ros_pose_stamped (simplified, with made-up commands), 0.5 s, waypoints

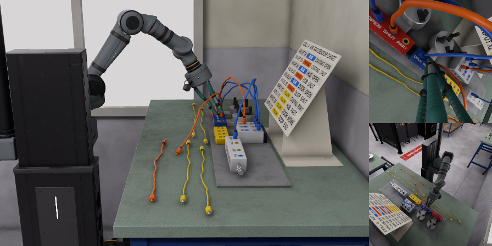R 306 -572 934, -3 -50 -87, -1 -87 50, 18. Base. Camera -1540 -414 1444, 96 -1 -29, -1 -100 -1
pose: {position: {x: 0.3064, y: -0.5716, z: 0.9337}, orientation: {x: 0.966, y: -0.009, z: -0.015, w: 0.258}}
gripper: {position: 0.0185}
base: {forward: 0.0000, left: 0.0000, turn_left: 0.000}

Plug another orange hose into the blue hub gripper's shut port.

pose: {position: {x: 0.3062, y: -0.5702, z: 0.9177}, orientation: {x: 0.967, y: -0.008, z: -0.016, w: 0.254}}
gripper: {position: 0.0005}
base: {forward: 0.0001, left: 0.0000, turn_left: 0.000}
